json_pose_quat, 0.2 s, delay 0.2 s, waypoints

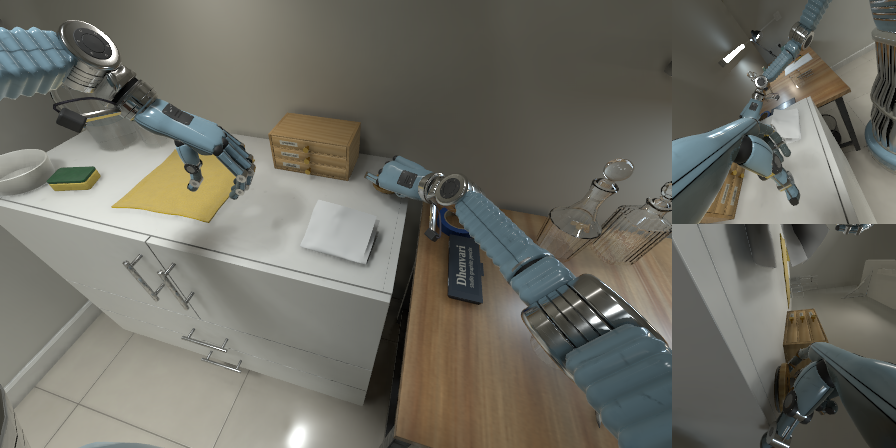R 753 48 10, 70 -13 -70, 26 96 9, 66, tips 16 27 127, 17 150 127, 7 69 82, -9 63 72, -21 61 63. L 474 360 151, -9 20 -98, -32 92 22, 57, tips 16 -52 128, 25 -126 128, 6 -126 128, -11 -127 123, -28 -129 106. Camera 122 22 496, 67 19 -72, 28 -96 0
{"right": {"position": [0.753, 0.048, 0.010], "rotation": [0.386, 0.138, 0.912, -0.010], "gripper": 0.066, "thumb": [0.016, 0.027, 0.127], "index": [0.017, 0.150, 0.127], "middle": [0.007, 0.069, 0.082], "ring": [-0.009, 0.063, 0.072], "little": [-0.021, 0.061, 0.063]}, "left": {"position": [0.474, 0.360, 0.151], "rotation": [0.028, 0.168, -0.980, -0.105], "gripper": 0.057, "thumb": [0.016, -0.052, 0.128], "index": [0.025, -0.126, 0.128], "middle": [0.006, -0.126, 0.128], "ring": [-0.011, -0.127, 0.123], "little": [-0.028, -0.129, 0.106]}}

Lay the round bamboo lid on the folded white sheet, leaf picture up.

{"right": {"position": [0.751, 0.045, 0.008], "rotation": [0.388, 0.144, 0.910, 0.006], "gripper": 0.063, "thumb": [0.016, 0.030, 0.127], "index": [0.017, 0.146, 0.127], "ring": [-0.010, 0.064, 0.073], "little": [-0.020, 0.061, 0.063]}, "left": {"rotation": [0.025, 0.168, -0.980, -0.106]}}
